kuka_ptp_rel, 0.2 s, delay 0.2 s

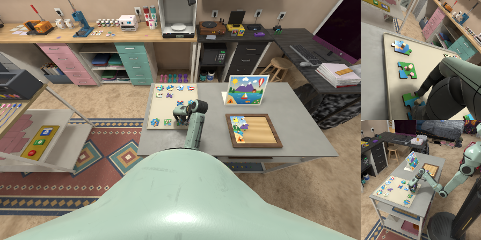R joints 14 12 111 33 -102 -51, 560 -6 31, 0 0 -100, 65 76 0, 11, tips 19 35 148, 21 78 150, 8 52 90, -14 49 80. Torso joints 587. Base. Head 0 57. Camera 99 -18 755, 54 1 -84, 0 -100 -1

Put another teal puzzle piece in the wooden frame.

PTP_REL {A1 0.12, A2 0.19, A3 -0.06, A4 0.06, A5 -0.16, A6 -0.02}
GRIP(8.6)
SET_thumb({thumb_x 0.1, thumb_y 2.9, thumb_z 0.0})
SET_index({index_x -0.5, index_y -1.7, index_z 0.0})
